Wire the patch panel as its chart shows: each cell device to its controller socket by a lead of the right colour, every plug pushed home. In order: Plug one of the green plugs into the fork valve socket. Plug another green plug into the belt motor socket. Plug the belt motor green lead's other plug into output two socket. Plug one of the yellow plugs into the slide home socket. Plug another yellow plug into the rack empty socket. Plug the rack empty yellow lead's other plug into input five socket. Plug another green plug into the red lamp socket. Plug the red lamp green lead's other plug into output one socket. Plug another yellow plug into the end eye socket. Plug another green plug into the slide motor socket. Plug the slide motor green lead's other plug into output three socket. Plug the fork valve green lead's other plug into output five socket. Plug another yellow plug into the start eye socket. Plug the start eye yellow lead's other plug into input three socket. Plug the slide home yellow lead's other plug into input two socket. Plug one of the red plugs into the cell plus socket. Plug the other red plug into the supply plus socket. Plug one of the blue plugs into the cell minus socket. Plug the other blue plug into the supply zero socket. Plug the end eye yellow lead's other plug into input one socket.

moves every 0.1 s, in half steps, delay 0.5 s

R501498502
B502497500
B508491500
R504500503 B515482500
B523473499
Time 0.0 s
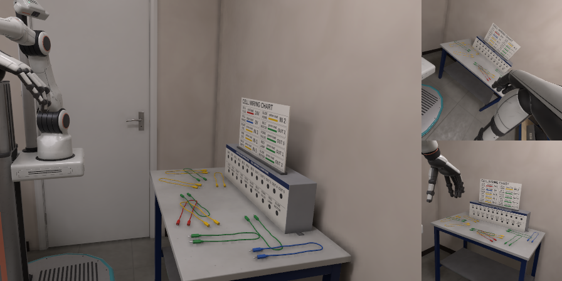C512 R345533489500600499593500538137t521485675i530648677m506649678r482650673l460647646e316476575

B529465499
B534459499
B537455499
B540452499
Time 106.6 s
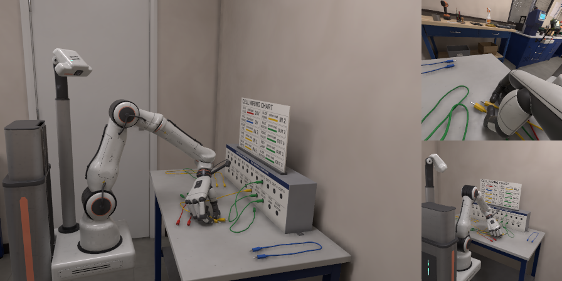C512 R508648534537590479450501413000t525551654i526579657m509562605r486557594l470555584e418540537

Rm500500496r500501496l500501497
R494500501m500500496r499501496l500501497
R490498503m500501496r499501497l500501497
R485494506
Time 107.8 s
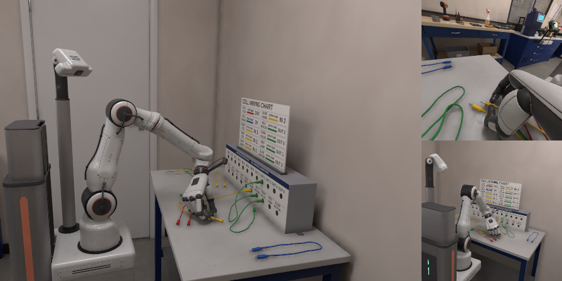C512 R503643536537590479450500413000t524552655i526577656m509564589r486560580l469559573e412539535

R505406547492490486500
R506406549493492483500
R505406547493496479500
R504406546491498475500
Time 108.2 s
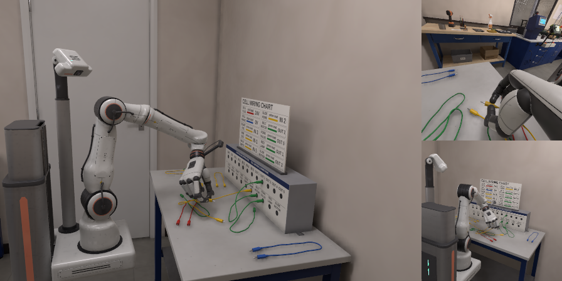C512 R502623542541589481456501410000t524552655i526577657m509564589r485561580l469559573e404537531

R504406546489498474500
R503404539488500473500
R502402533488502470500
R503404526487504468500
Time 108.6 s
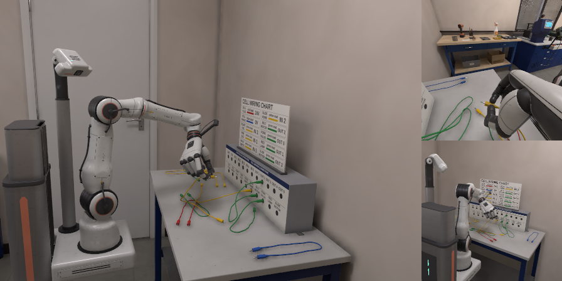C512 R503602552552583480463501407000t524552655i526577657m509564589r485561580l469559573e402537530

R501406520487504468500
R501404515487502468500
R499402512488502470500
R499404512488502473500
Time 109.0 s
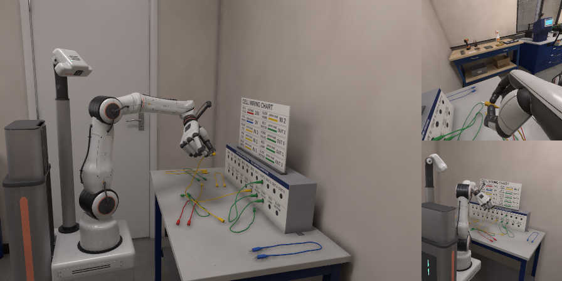C512 R504580561567570475464501407000t524552655i526577657m509564589r485561580l469559573e402537533

R501400511488500473500
R501396511489498474500
R500396509490496478500
R500394509492492481500
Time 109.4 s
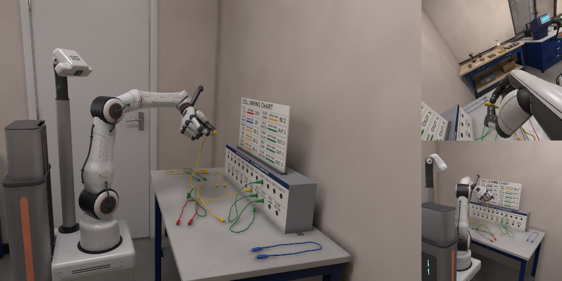C512 R505558565580551468462501407000t524552655i526577657m509564589r485561580l469559573e403538535

R502394504494488485500
R504396491495486487500
R507402476497484490500
R511426458498486492500
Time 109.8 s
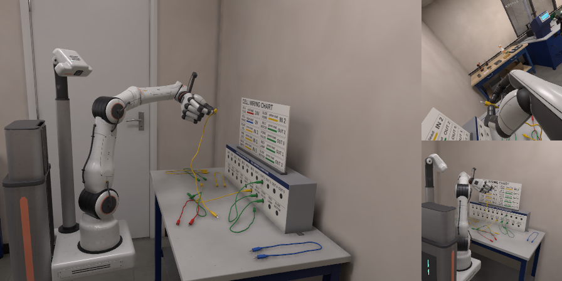C512 R505535568588534465463501407000t524552655i526577657m509564589r485561580l469559573e404538538

R513452448498488492500
R515476451499490494500
R511488460500492496500
R504494478
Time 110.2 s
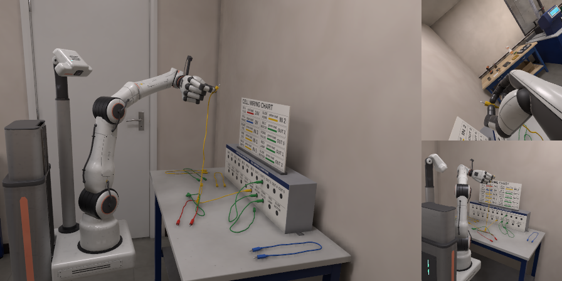C512 R506515569592525471470501405000t524552655i526577657m509564589r485561580l469559573e404538538

R500498491499498498500
hold
hold
hold
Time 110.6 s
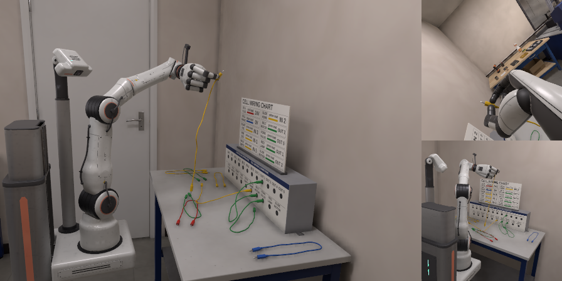C512 R510503559596521479479501402000t524552655i526577657m509564589r485561580l469559573e398537528

hold
hold
R501500497
hold
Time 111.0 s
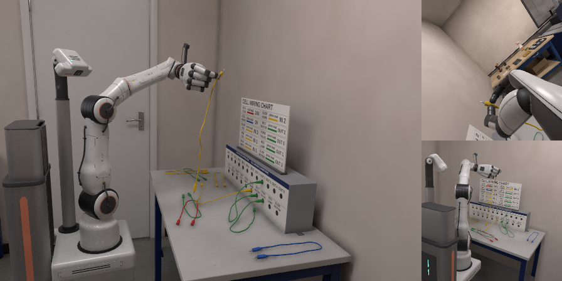C512 R510503557596520481480501402000t524552655i526577657m509564589r485561580l469559573e397537527

hold
hold
R504498482499498498500
R509500466499496498500
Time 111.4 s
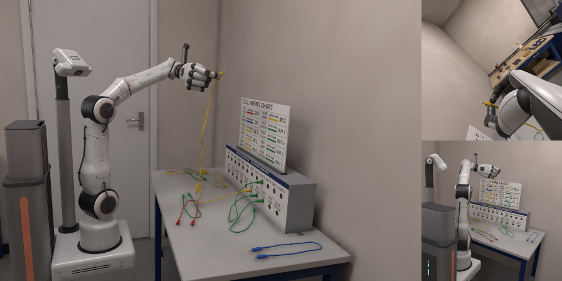C512 R510503557596520481480501402000t524552655i526577657m509564589r485561580l469559573e397537527

R514500445499496498500
R519502429502496499500
R523502413502496499500
R525502403500498500500
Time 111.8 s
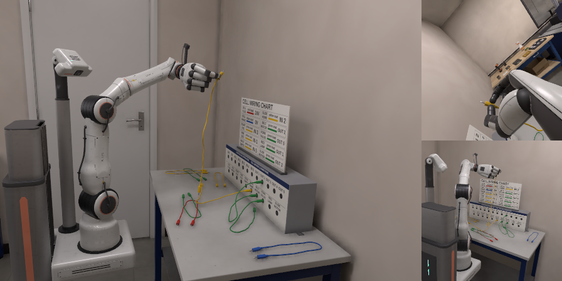C512 R510503557596520481480501402000t524552655i526577657m509564589r485561580l469559573e397537526

R526502395
R525504398
R525506398
R523514404
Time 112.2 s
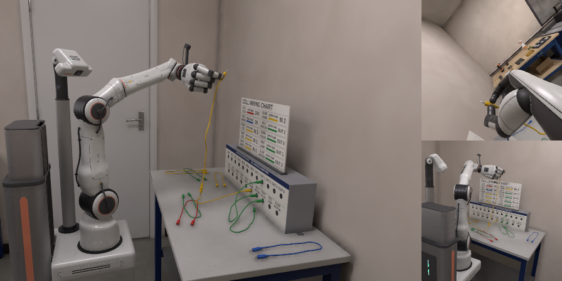C512 R515503544597518484483501401000t524552655i526577657m509564589r485561580l469559573e390537519

R510538429
R495566464
R481576510
R472578545501502502500
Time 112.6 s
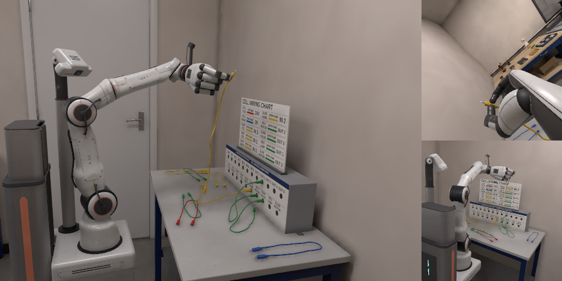C512 R521504522597518485484501401000t524552655i526577657m509564589r485561580l469559573e381538517

R470576562502500504500
R473574564501498506500
R474574566500496509500
R475572568501494511500
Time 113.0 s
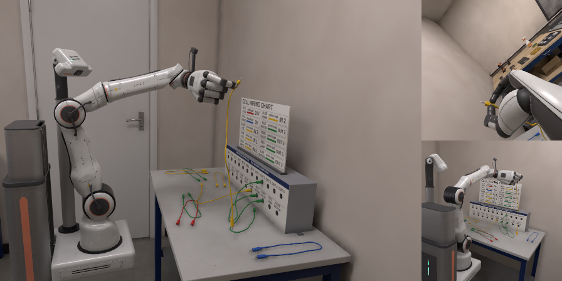C512 R522514510597518485484501401000t524552655i526577657m509564589r485561580l469559573e373540515

R478572569504490512500
R480572569503490514500
R482570569502488517500
R487570568502488517500
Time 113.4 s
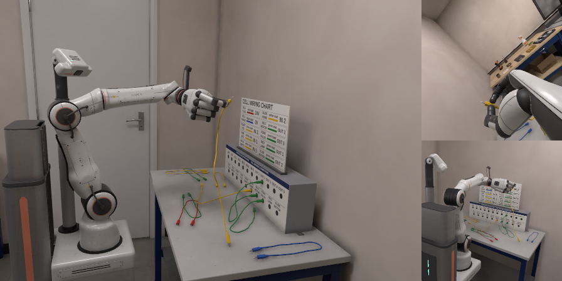C512 R516529522597519485485501401000t524552655i526577657m509564589r485561580l469559573e373541510

R489572569502486517500
R493572572501486520500
R495570571500486521500
R498572572500484521500
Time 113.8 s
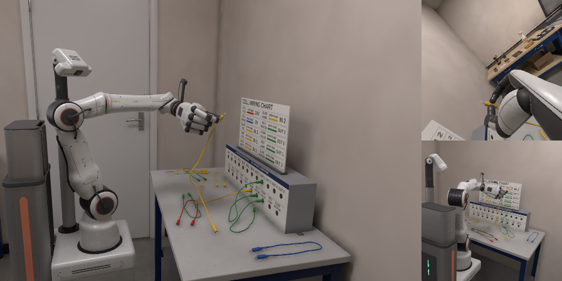C512 R511548539596528491490501400000t524552655i526577657m509564589r485561580l469559573e377540507

R503572569501484522500
R507570569501484522500
R512570569500484521500
R514570568499484519500
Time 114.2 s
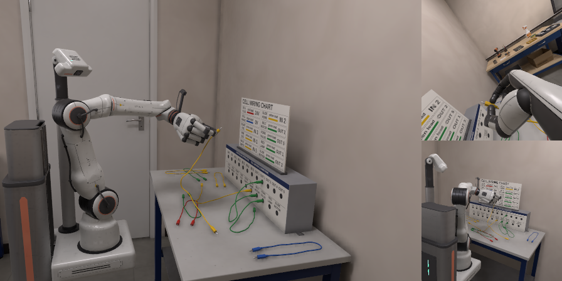C512 R508562553592538498498501400000t524552655i526577657m509564589r485561580l469559573e382539508

R519572565499486519500
R525574564501486518500
R532574560500486516500
R536574555499486514500
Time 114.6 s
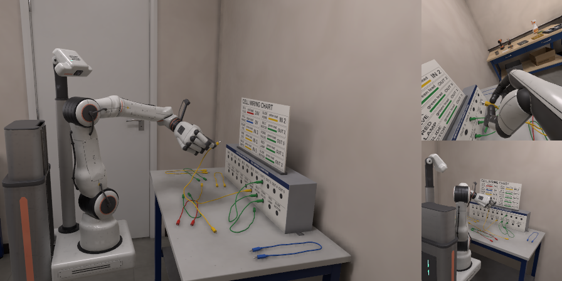C512 R509580571584553508509501400000t524552655i526577657m509564589r485561580l469559573e390537517

R542578548499488514500
R545582542499490512500
R547584536499492507500
R547582529500496504500
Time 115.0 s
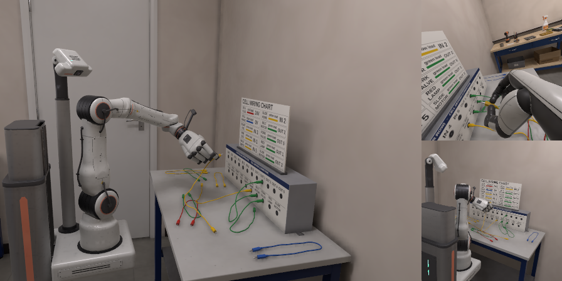C512 R513597586576563515518501402000t524552655i526577657m509564589r485561580l469559573e398537528

R547576525
R544566519
R537550514
R528532510
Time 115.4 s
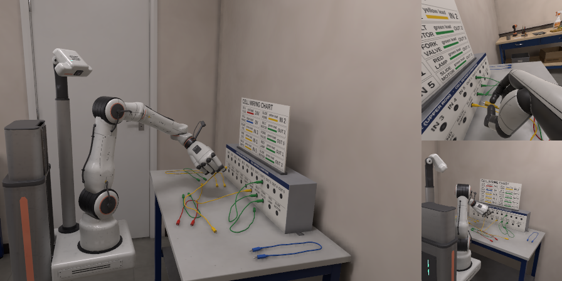C512 R522615596569570518525501403000t524552655i526577657m509564589r485561580l469559573e408539541

R516518505
R510510502
R504504500
R502502499500498500500
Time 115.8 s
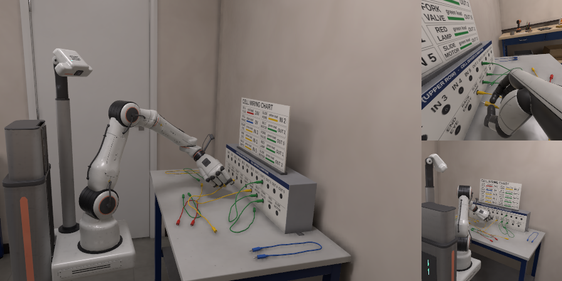C512 R533632602568571518525501403000t524552655i526577657m509564589r485561580l469559573e418544551

hold
hold
R499498498
hold
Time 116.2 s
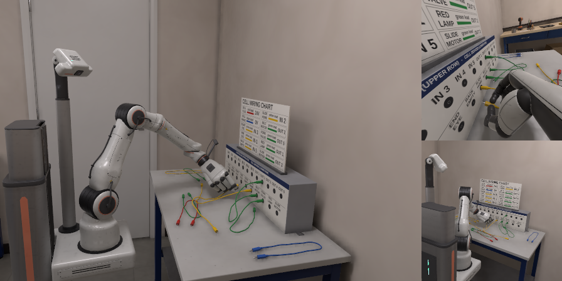C512 R536636603568571519526501403000t524552655i526577657m509564589r485561580l469559573e420545553

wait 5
R502494499498502510500
R503494501494504519500
R504494500494504523500
R504496500494504523500
R504494500495504521500
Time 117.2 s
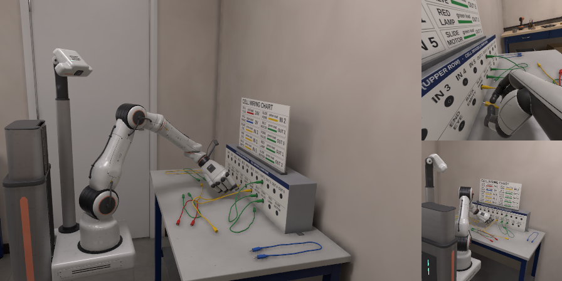C512 R536636603568571519526501404000t524552655i526577657m509564589r485561580l469559573e421545554

R505494502495504521500
R504494500494504519500
R506494499495502516500
R506496499495502516500
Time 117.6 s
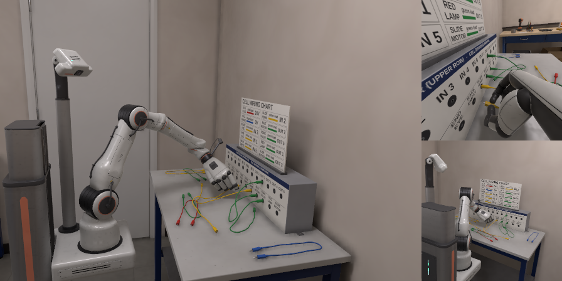C512 R537636603557580515524501403000t524552655i526577657m509564589r485561580l469559573e424547556

R506496499495504516500
R504496500496504514500
R503496501497502511500
R507496501
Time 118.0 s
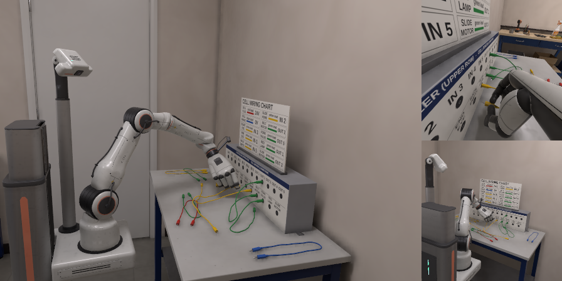C512 R537636604545589509520500402000t524552655i526577657m509564589r485561580l469559573e429551559

R510498502
R509500500
R506498499
R506498499
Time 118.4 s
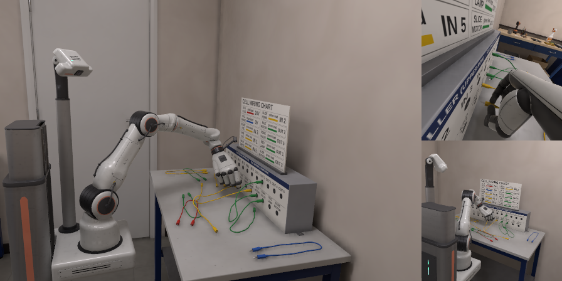C512 R538635604534594505518499402000t524552655i526577657m509564589r485561580l469559573e433554562

R506496499
R506498499
R507498501
R507498501
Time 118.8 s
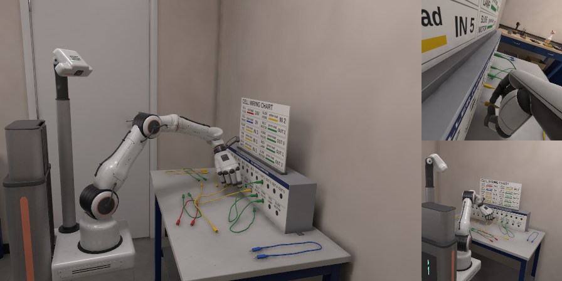C512 R540636604533594505518499402000t524552655i526577657m509564589r485561580l469559573e435556563

R504498500
R504498498
hold
hold
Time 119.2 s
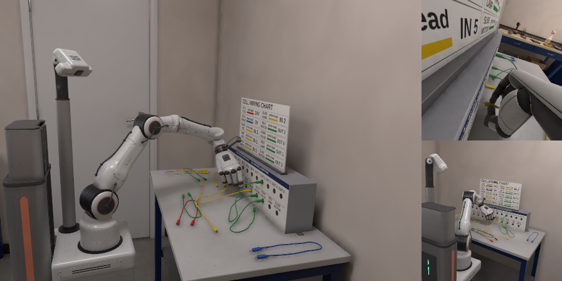C512 R541635605533594505518499402000t524552655i526577657m509564589r485561580l469559573e436557564

R506500499500502500500
R510500502501506502500
R512498501500506500500
R512498501500506500500
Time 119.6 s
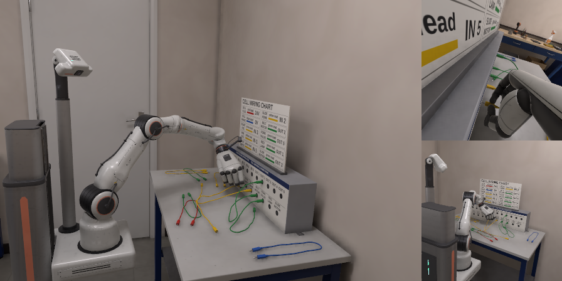C512 R542635605533594505518499402000t524552655i526577657m509564589r485561580l469559573e436557564

R513498502
R514498501
R517500502
R515500503
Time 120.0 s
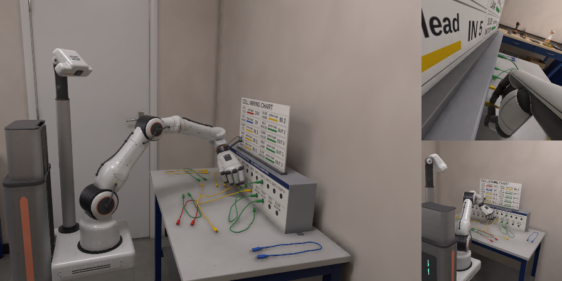C512 R543635606533594504516499401000t524552654i526577657m509564589r485561580l469559573e438559565

hold
R513498502
hold
hold
